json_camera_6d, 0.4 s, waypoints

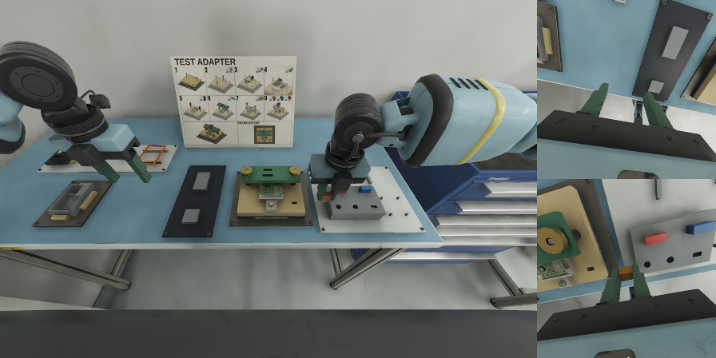R 147 41 454, 1 65 76, 100 -1 0, 21. L -314 -6 404, -1 64 77, 100 0 1, 62. Base. Head 0 50. Camera 1308, 0 -64 -77
{"right": {"position": [0.147, 0.041, 0.454], "rotation": [-0.008, -0.763, 0.646, 1.000, -0.011, 0.000], "gripper": 0.021}, "left": {"position": [-0.314, -0.006, 0.404], "rotation": [-0.009, -0.766, 0.643, 1.000, -0.003, 0.010], "gripper": 0.062}, "base": [0.000, 0.000, 0.000], "head": [0.000, 0.872]}

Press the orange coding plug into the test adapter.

{"right": {"position": [0.076, 0.041, 0.462], "rotation": [0.001, -0.765, 0.645, 1.000, 0.002, 0.001], "gripper": 0.000}, "left": {"position": [-0.314, -0.006, 0.404], "rotation": [-0.009, -0.766, 0.643, 1.000, -0.004, 0.009], "gripper": 0.062}, "base": [0.000, 0.000, 0.000], "head": [0.001, 0.870]}
